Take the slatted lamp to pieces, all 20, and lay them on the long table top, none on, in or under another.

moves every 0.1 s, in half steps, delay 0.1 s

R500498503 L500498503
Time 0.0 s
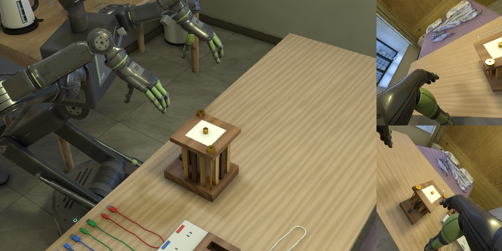C539 R461703524500600500597500475096t515488623i521606624m504606625r487607622l472604602e371679502 L502707589500600500403500525096t515512623i521394624m504394625r487393622l472396602e490693662

B500497495
B501488483
B501476467
B501465452
B500457440
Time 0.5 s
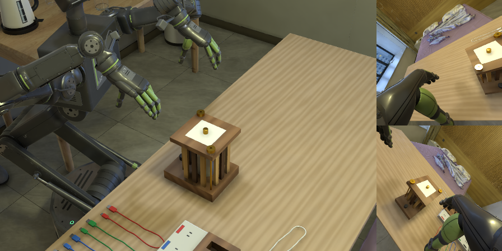C539 R453703514500600500595500469096t515488623i521606624m504606625r487607622l472604602e364680498 L498707576500600499405500531096t515512623i521394624m504394625r487393622l472396602e491693652

B500452433
B500452433
B500453435
B500459442
B500467453
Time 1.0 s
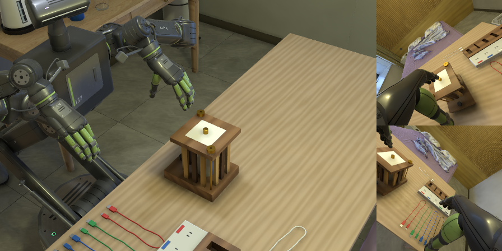C539 R416703477500600501585500447096t515488623i521606624m504606625r487607622l472604602e327680485 L474707526500600500415500553096t515512623i521394624m504394625r487393622l472396602e487693605

B500478469
B501490485
hold
hold
hold
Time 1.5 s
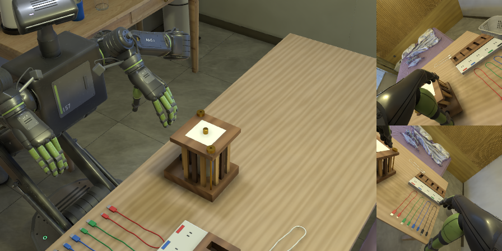C539 R403703469500600500580500440096t515488623i521606624m504606625r487607622l472604602e311679483 L465707513500600500420500560096t515512623i521394624m504394625r487393622l472396602e482693586

hold
hold
hold
hold
hold
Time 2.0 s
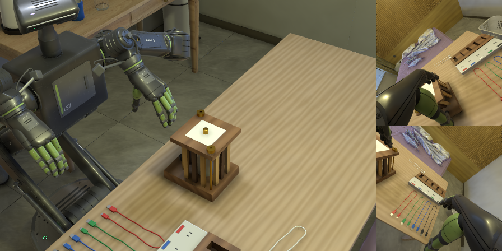C539 R402703468500600500580500440096t515488623i521606624m504606625r487607622l472604602e311680482 L465707513500600500420500560096t515512623i521394624m504394625r487393622l472396602e482693585

hold
E501500
E514500
E542501
E575501
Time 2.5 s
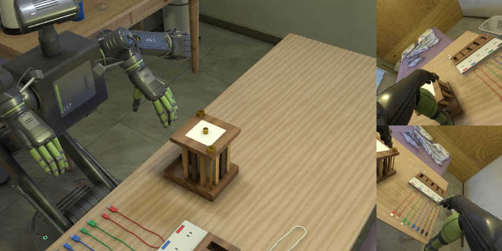C539 R403703468500600500580500440096t515488623i521606624m504606625r487607622l472604602e311679482 L465707513500600500420500560096t515512623i521394624m504394625r487393622l472396602e482693585

E601501
E609501
E597502
E567501
hold
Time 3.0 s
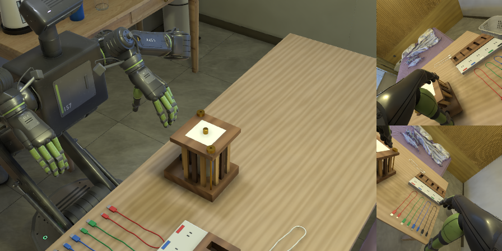C539 R403703468500600500580500440096t515488623i521606624m504606625r487607622l472604602e311679482 L465707513500600500420500560096t515512623i521394624m504394625r487393622l472396602e482693585

hold
hold
hold
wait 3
Lm500503500
Li498500500m500520498r500513502l500503502
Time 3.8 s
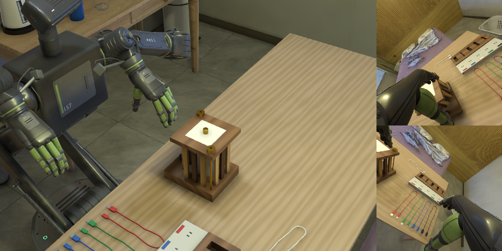C539 R403703468500600500580500440096t515488623i521606624m504606625r487607622l472604602e311679482 L465707513500600500420500560096t515512623i521394624m504394625r487393622l472396602e482693585

Li496500500m500547483r501546492l502524507
Li495500500m502555459r502561468l506556494
Lm502539454r502549450l507561465
Li498500500m502515468r502521458l504537454
Ll501509465
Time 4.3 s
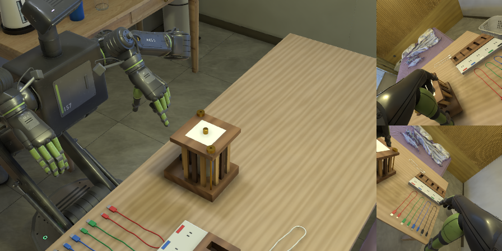C539 R403703468500600500580500440096t515488623i521606624m504606625r487607622l472604602e311679482 L465707513500600500420500560071t515512623i516396624m506455582r490459582l478460584e482693585

Lm500500496l500500488
Lt500498501i500502501r500499495l501499495
L510500504500504500500t500492502i500508502m500500499e506496510
L527506508500510500500t500499500i500501500e517492530
L546512511500518500500t500494501i500505501e525492550
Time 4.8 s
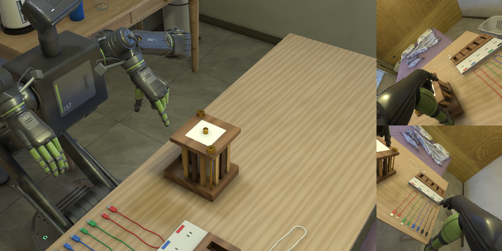C539 R403703468500600500580500440096t515488623i521606624m504606625r487607622l472604602e311679482 L466707513500600500421500561065t515508624i516400625m506456574r490460567l479461560e482693586

L563516515498524501500t500493500i500506500r500500499e531502559
L571516516498526501500t500488501
L574518517500526500500t500492499i500506500
L573520515500526500500t500493499i500510500
L571518514498528501500t499491499i499507500
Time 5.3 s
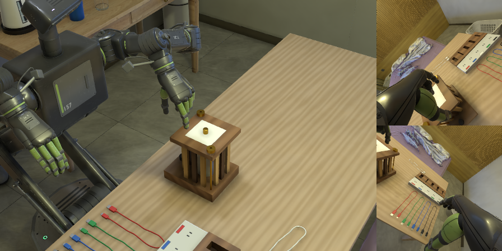C539 R403703468500600500580500440096t515488623i521606624m504606625r487607622l472604602e311679482 L484712517500600501437499577050t515497625i516408625m506456574r490460566l479461560e490696600

L571518516498528501500t500489500i500511500
L572518518499526498500t500494500i500506500
L563514515499522498500t501500500i500501500
L546512511500518500500t500498500i500505500
L525506507500510500500t500497500
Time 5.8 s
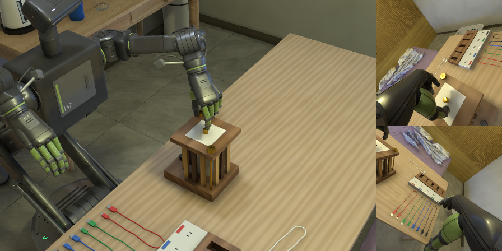C539 R403703468500600500580500440096t515488623i521606624m504606625r487607622l472604602e311680482 L502717520500600500457500590036t515488624i515418626m506456574r490460566l479461560e495704609

L509500505498504501500
Lt500496500i500504500
L499498503t500496500
Lt500492499i500509499
Lt502474494i503526493m500500497r500500497l500500498
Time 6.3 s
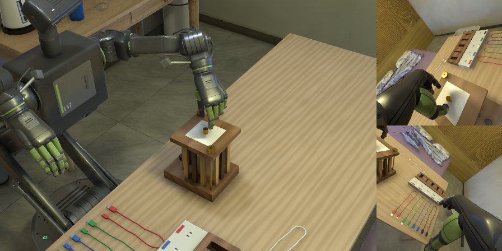C539 R403703468500600500580500440096t515488623i521606624m504606625r487607622l472604602e311680482 L504718520500600500460500591026t515482624i515426626m506456574r490460566l479461560e495705610

Lt499500500i500499500m500500501r500501500l500499500
L498496505t500507501m500500501r500500501l500500501
Lt499513503l500500501
hold
hold
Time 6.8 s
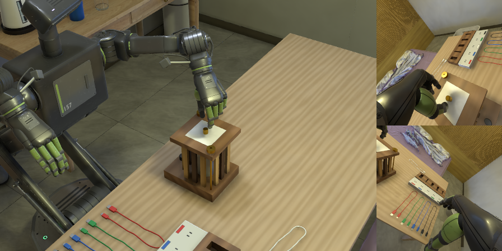C539 R403703468500600500580500440096t515488623i521606624m504606625r487607622l472604602e311680482 L504718521500600500460500591024t515480625i515426625m506457574r490460566l479461560e495705610

hold
L499500503
L500506504t500499500i499500500
L500510504
L500510504
L499510503i500501500
L499510503
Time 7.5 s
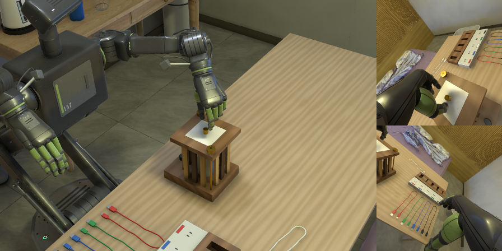C539 R403703468500600500580500440096t515488623i521606624m504606625r487607622l472604602e311680482 L504720521500600500459500591023t515480625i515426625m506457574r490460566l479461560e495707611

L499510503
L501508502
L501508502
L502510504t500499500i500501500
L500510504
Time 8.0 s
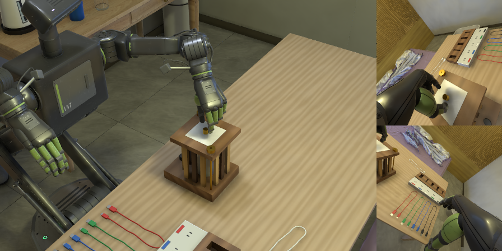C539 R403703468500600500580500440096t515488623i521606624m504606625r487607622l472604602e311680482 L504723521500600500460500591023t515480625i515427625m506457574r490460566l479461560e496708611

L499510503
L499510503e500500506
L499510503t500499500i500501500
L499508503
L499508503
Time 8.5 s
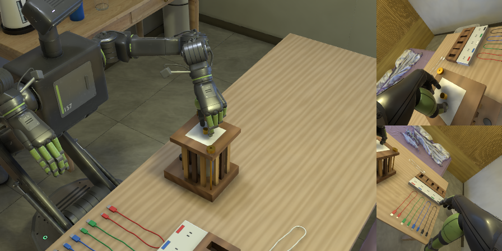C539 R403703468500600500580500440096t515488623i521606624m504606625r487607622l472604602e311680482 L504726521500600500459500591022t515479625i515427625m506457574r490460566l479461560e496709613

L502512504i500501500
L502510504
L499498503
L501498502i500501500
hold
